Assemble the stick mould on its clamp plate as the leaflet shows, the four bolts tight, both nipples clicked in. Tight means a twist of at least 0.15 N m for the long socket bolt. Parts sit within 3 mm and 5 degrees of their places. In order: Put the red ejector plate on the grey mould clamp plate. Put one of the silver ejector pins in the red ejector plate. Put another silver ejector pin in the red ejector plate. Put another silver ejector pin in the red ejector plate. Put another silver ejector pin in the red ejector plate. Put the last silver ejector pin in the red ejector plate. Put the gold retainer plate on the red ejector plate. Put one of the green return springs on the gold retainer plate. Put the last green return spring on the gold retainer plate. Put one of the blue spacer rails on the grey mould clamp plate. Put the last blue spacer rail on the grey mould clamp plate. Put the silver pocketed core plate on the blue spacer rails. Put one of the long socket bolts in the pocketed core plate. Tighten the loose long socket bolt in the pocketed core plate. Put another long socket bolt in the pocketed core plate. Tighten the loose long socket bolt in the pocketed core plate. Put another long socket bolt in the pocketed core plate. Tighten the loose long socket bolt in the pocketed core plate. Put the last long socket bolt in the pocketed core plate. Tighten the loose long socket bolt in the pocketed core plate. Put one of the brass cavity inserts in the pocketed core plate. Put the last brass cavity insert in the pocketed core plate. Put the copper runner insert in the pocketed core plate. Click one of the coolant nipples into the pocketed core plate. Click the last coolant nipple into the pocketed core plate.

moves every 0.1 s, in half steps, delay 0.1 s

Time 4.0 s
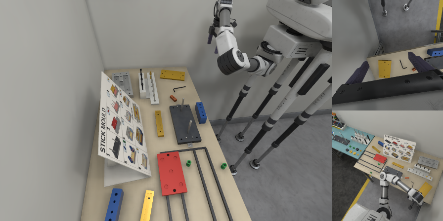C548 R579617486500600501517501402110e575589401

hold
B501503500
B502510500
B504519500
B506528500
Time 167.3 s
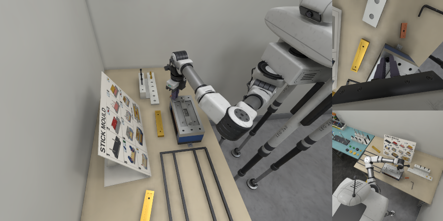C548 R521652409499600499580501561012e562605329

R495502503500626500500
R495502503502628501500e502494499
R495502503502628501500
R496502501501628502500
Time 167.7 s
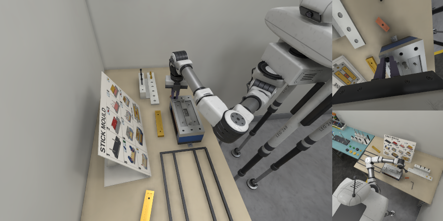C548 R521652410500600500598500479012e562607329

R496502501501628502500e501508498
R495502503501628502500e502490501
R495502503499628502500
R495502503499628502500
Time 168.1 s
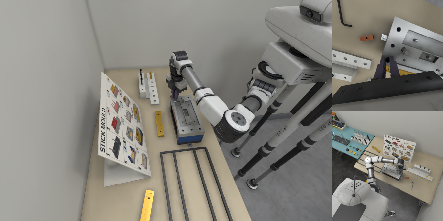C548 R522652410500600500547501412012e562607329

R496500501500628500500e500498500
R498500501500628500500e502490499
R496500501501626502500
R496500501501620502514
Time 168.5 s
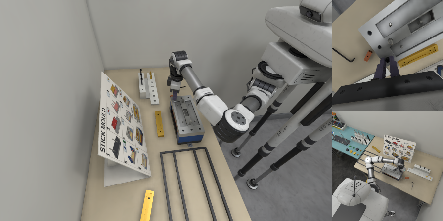C548 R522652410500600501464501407012e561608330

R496500501501586502509
R498500501499546502500
hold
R500500500500506500500
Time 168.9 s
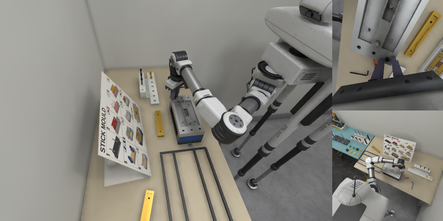C548 R522652410500600500430500429021e561610330

hold
hold
hold
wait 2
R500500500500452500500
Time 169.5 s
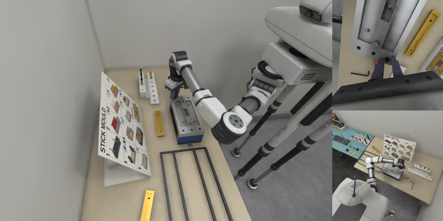C548 R522652410500600501429500429021e561610330

R500500500500404500500
R500500500500376500500
R500500500502376501500
R500500500502376501500
